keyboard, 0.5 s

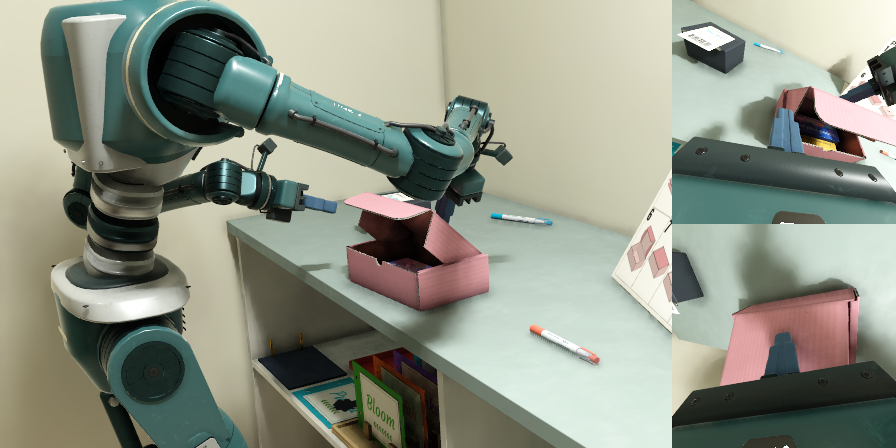R 151 419 1585, -21 90 37, 45 43 -78, 0. L -45 396 1657, 84 37 40, 49 -18 -86, 0. Base. Camera 1338, -2 25 97, 100 8 0

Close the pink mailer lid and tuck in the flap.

R> a2 f6 s1 L> d7 r21 s30 k13 e4 j9
